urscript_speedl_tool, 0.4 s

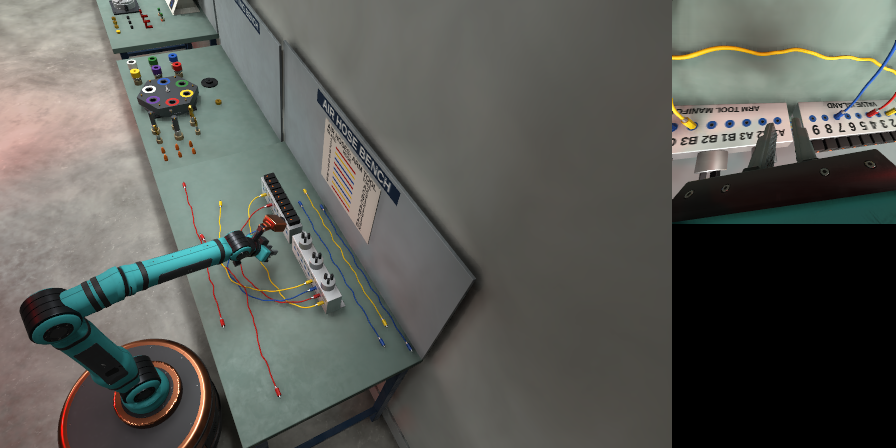R -136 1341 950, 47 74 48, -73 1 69, 23. Base. Camera 1450, 7 77 63, 100 -9 0

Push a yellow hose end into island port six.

speedl(in_tool([-0.025, 0.237, 0.026, -0.40, 0.01, -0.44]), a=5)
rq_move(196)
set_base([0.000, 0.000, 0.000])
